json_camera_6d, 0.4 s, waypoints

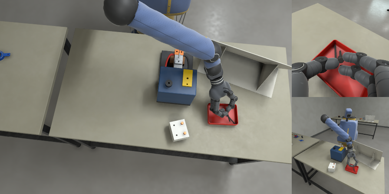R 407 77 1176, 38 81 44, -86 49 -16, 2, tips 0 -14 159, 15 14 161, -15 7 159. Base. Camera 1192, -1 -32 -95
{"arm": {"position": [0.407, 0.077, 1.176], "rotation": [0.349, 0.312, -0.884, -0.855, 0.492, -0.163], "gripper": 0.002, "thumb": [0.000, -0.014, 0.159], "index": [0.015, 0.014, 0.161], "middle": [-0.015, 0.007, 0.159]}, "base": [0.000, 0.000, 0.000]}

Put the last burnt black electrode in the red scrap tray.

{"arm": {"position": [0.407, 0.081, 1.188], "rotation": [0.347, 0.310, -0.885, -0.855, 0.493, -0.162], "gripper": 0.000, "thumb": [0.000, -0.014, 0.159], "index": [0.015, 0.013, 0.160], "middle": [-0.015, 0.007, 0.159]}, "base": [0.000, 0.000, 0.000]}
